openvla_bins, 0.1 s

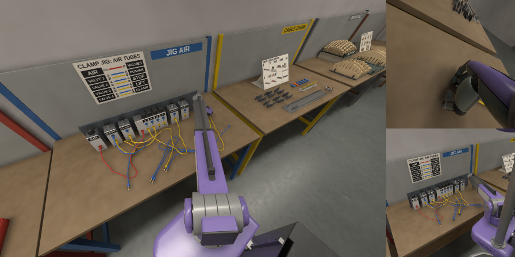R 121 -115 1255, -12 63 77, 99 3 13, 7, tips 17 29 104, 18 66 105, 6 36 86, -9 31 79, -19 33 71. Base. Camera 838, 0 -68 -73

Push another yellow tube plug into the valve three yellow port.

128 128 128 128 128 128 19 128 128 128 127 128 129 128 128 128 128 128 128 128 128 128 128 128 128
